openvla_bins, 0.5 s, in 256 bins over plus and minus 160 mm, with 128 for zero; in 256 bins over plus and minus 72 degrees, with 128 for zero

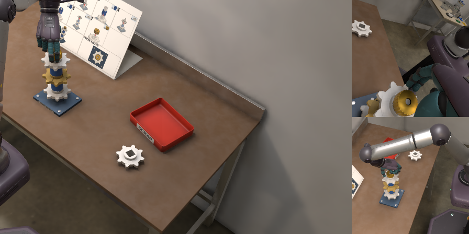R -420 -225 1611, -14 67 72, 12 74 -66, 57, tips 15 10 125, 24 82 125, 6 82 125, -10 40 66, -22 39 59. Camera 1320, 15 -67 -73

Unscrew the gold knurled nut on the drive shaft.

128 128 128 128 128 128 143 128 129 128 128 128 128 128 128 128 128 128 128 129 128 128
